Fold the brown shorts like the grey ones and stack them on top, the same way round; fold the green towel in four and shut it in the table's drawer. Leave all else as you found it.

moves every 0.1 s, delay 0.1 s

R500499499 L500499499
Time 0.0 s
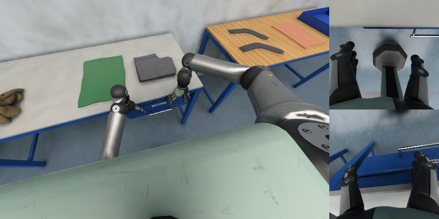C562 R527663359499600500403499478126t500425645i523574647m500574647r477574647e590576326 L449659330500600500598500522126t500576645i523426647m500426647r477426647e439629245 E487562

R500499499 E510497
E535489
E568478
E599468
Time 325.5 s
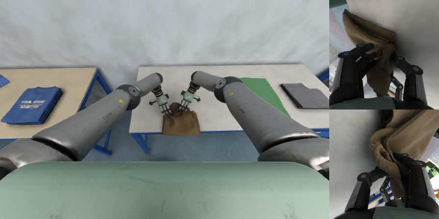C558 R533676365459582460499456410000t500512622i523525647m500517648r477525646e561573319 L507674357541581457500547588035t500528646i523469647m500476647r477475647e466578315 E500558

hold
Rt500503498
hold
Lt500501500
Rt500503499
hold
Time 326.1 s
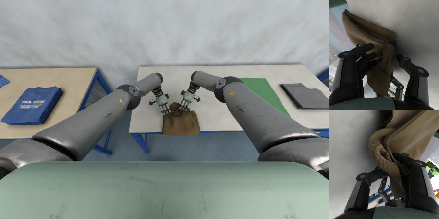C558 R533676365459582460499455410000t500513622i523525647m500517648r477525646e561573319 L507674357541581457500547588046t500539645i523469647m500475647r477475647e466578315 E500558

Rt500503500
hold
Rt500503497
Rt500503496 L499498498
hold
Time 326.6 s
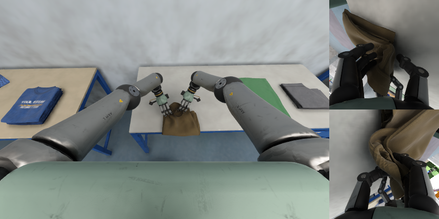C558 R533676365459582460499455410000t500512622i523525647m500517648r477525646e561573319 L508674357541581457500547588046t500539645i523469647m500475647r477475647e466578315 E500558

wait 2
Rt500493508m500508499
Rt500483512
Rt500482512
Rt500482510
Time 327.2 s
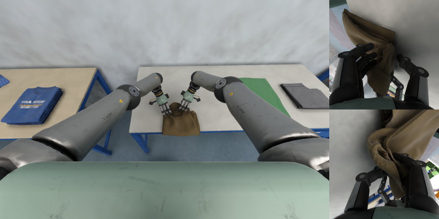C558 R533676365459582460499455410000t500504629i523525647m500522647r477525646e561573319 L507674358541581457500547588046t500539645i523469647m500475647r477475647e466578315 E500558

Rt500482507
Rt500482506
Rt500479505
Rt500475506
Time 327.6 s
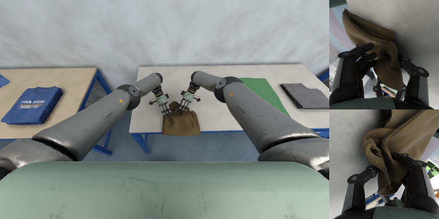C558 R533676365459582460499455410023t500483640i523525647m500525647r477525646e561573319 L507674358541581457500547588046t500539645i523469647m500475647r477475647e466578315 E500558

hold
hold
hold
hold
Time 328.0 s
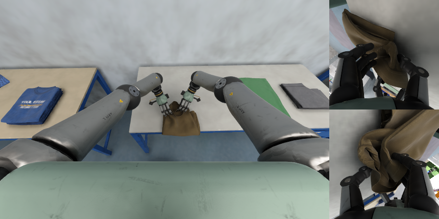C558 R533676365459582460499455410043t500464645i523525647m500525647r477525646e561573319 L507674358541581457500547588046t500539645i523469647m500475647r477475647e466578315 E500558

hold
R501498499502500500500 L499499499502500500500
R502498502504500500500 L499499502504500500500e495496503
R503498504505500500500 L498498503505500500500e491494505
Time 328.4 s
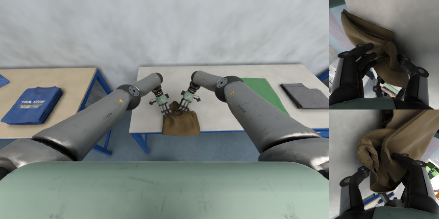C558 R533676366459583462499458409045t500461645i523525647m500525647r477525646e562572320 L508675359540582459500545589046t500539645i523469647m500475647r477475647e465577315 E500558

R503498504505500500500 L498498505506499500500e490494505
R504498506505500500500 L498498506507499500500e491496504
R504497507506500500500 L497497507508500500500e492497503
R505498508507500500500 L497498507508500500500
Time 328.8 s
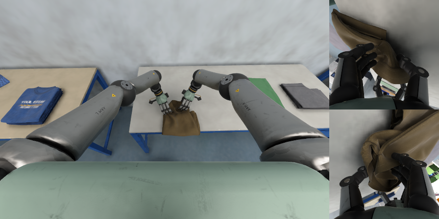C558 R535675370459586468500465406045t500461645i523525647m500525647r477525646e566570320 L507674362541585468500535594046t500539645i523469647m500475647r477475647e460575317 E500558

R505497508508500500500 L496498508508500500500
R506497508508499500500 L495498508509500500500
R506496511509500500500 L494498510509500500500
R505497513510500500500 L493498512509500500500
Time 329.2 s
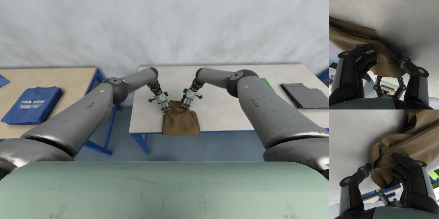C558 R538675375459589479500477403046t500461645i523525647m500525647r477525646e572566320 L505674368541589479500523597046t500539645i523469647m500475647r477475647e452574319 E500558

R506497514510500500500 L494497514510500500500
R506497514510500500500 L492497515510500500500
R506496513510500500500 L491497514510500500500
R498499494497500500500 L501499493498500500500
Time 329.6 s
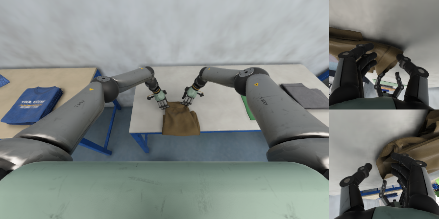C558 R540674382459591493500492400046t500461645i523525647m500525647r477525646e578564320 L502674375540591492500509600046t500539645i523469647m500475647r477475647e443573320 E500558

hold
R497500494498500500500
hold
hold
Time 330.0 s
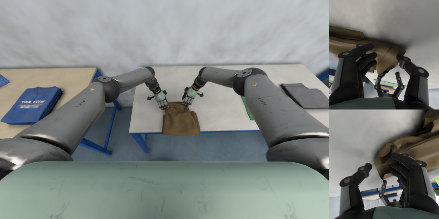C558 R539675380459590487500486401046t500461645i523525647m500525647r477525646e575565320 L504674373540591487500514599046t500539645i523469647m500475647r477475647e446573320 E500558

hold
hold
R502494500 L496494499
R505489502501500500500 L493490500501500500500
R507487502502500500500 L491488501502500500500
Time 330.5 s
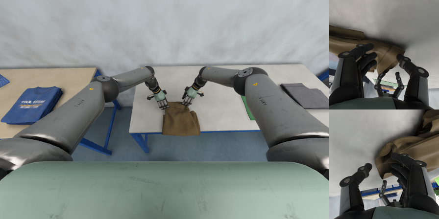C558 R540673381459590488500487401046t500461645i523525647m500525647r477525646e576564320 L502672373540591488500514599046t500539645i523469647m500475647r477475647e443572320 E500558

R507487501502500500500e505496500 L491487500502500500500
R508486500502500500500e506496500 L490486500502500500500
R508485500502500500500 L490486500502500500500
R510486500502500499500 L490487499502500500500
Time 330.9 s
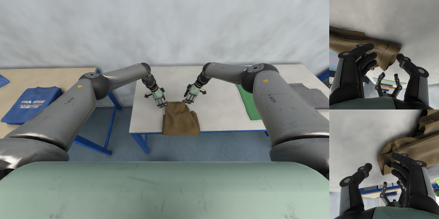C558 R544667382459591491500490400046t500461645i523525647m500525647r477525646e582560320 L499667374540591491500510599046t500539645i523469647m500475647r477475647e435569321 E500558

R510487498502500500500 L491487498502500499500
R510487498503500500500 L492488499503500499500
R511488496503500500500 L493488498503500500500
R512489492504500501500 L492489493504500499500
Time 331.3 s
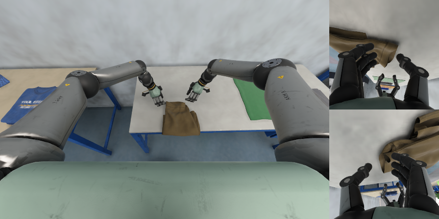C558 R549662382459591494500494400046t500461645i523525647m500525647r477525646e590554318 L495662374541591494500506600046t500539645i523469647m500475647r477475647e427567321 E500558

R514489486505500501500 L492489489505500498500
R516489479506500501500 L492489482506500498500
R515488474506500502500 L493488477506500499500
R516489468506500502500 L493488472506500499500
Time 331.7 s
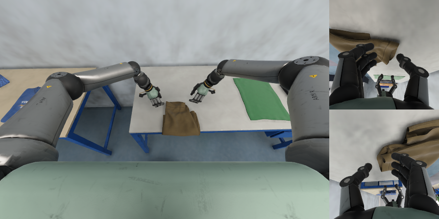C558 R555658374457590502500503400046t500461645i523525647m500525647r477525646e607549310 L492658368543590502500498600046t500539645i523469647m500475647r477475647e411567316 E500558

R516490463506500502500 L493489468506500498500
R514491460506499502500 L493491465507500498500
R512492458506499502500 L493493463507500498500
R510494457506500502500e534503461 L494494463506500498500
